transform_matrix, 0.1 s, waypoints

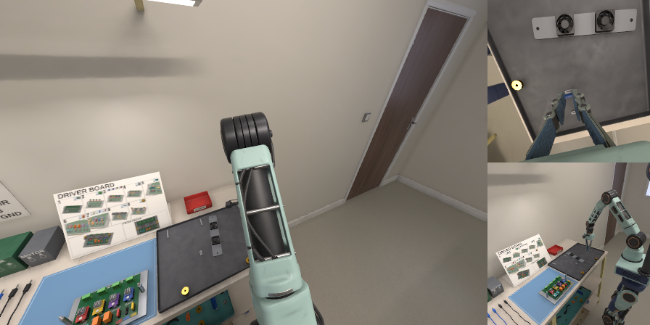R 470 -148 65, 1 0 -100, 100 0 1, 18. Base. Camera 1 95 741, 78 -38 -51, -44 -90 0
matrix: 0.003 1.000 0.006 0.470 1.000 -0.003 -0.001 -0.148 -0.001 0.006 -1.000 0.065; gripper: 0.018
base: 0.000 0.000 0.000

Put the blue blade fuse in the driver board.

matrix: 0.004 1.000 0.004 0.465 1.000 -0.004 -0.002 -0.121 -0.002 0.004 -1.000 0.094; gripper: 0.000
